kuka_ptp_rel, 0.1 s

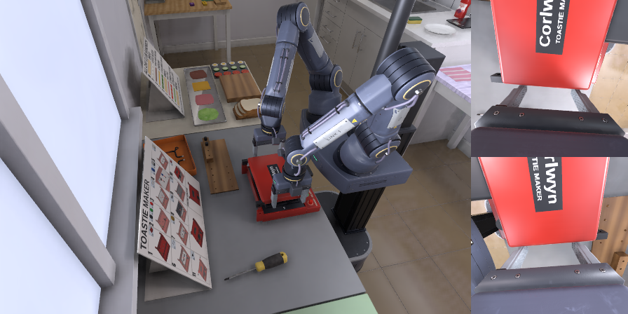R joints -35 46 6 103 -28 50 -30, 376 41 913, 0 -3 -100, 100 1 0, 90. L joints 6 19 -3 120 -30 42 -76, 373 280 914, -1 1 -100, -100 -1 0, 90. Torso joints 524. Base. Camera 662 840 1691, -14 -71 -69, -98 20 -1

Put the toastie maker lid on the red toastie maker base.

R: PTP_REL {A1 -0.03, A2 0.21, A3 -0.06, A4 0.04, A5 -0.08, A6 -0.25, A7 0.10}
R: GRIP(90.1)
L: PTP_REL {A1 0.06, A2 0.03, A3 -0.05, A4 0.08, A5 -0.05, A6 -0.13, A7 -0.03}
L: GRIP(90.3)
